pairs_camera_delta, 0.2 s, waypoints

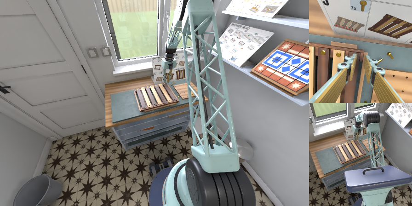R 133 -239 1121, -1 68 73, 95 -23 22, 25. Camera 748, 0 -68 -74

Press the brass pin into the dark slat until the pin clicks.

position x=+30 y=+2 z=-29 rotation rx=+0.2 ry=+0.3 rz=-0.3
